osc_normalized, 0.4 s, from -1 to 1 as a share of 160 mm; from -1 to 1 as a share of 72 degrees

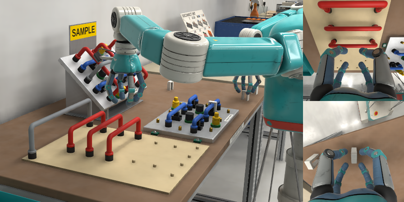R 283 -361 37, 0 0 -100, 88 48 0, 42, tips 0 -28 123, 27 0 123, 0 28 123, -28 0 123. L 468 347 147, 0 0 -100, 71 -70 0, 41, tips 0 27 123, 28 0 123, 0 -28 123, -28 0 123. Base. Camera -67 1396 477, 38 -88 -27, -91 -41 3

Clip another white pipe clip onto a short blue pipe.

[0.000, 0.008, -0.011, 0.000, 0.001, 0.007, 0.61, 0.000, 0.073, 0.000, -0.069, 0.000, 0.000, 0.000, -0.071, 0.000, 0.074, 0.000, 0.000, 0.000, 0.000, 0.000, 0.000, 0.000, 0.000, 0.34, 0.000, 0.000, 0.000, 0.000, 0.000, 0.000, 0.000, 0.000, 0.000, 0.000, 0.000, 0.000, 0.000, 0.000, 0.000]
